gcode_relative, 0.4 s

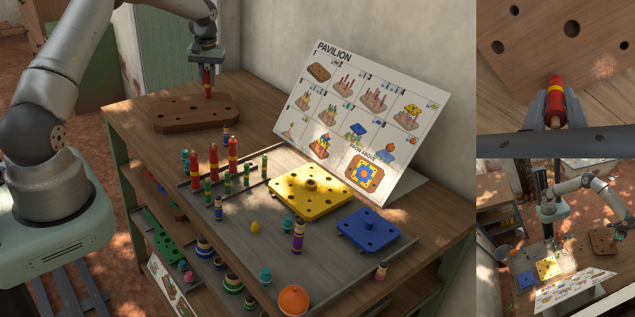R 608 333 951, 0 0 -100, -72 70 0, 21. Base. Camera -2 -743 1533, 46 67 -59, 83 -56 0

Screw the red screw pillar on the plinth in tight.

G91 G1 X0.4 Y-0.2 Z-0.2 A0.0 B0.0 C-1.4 S36.3
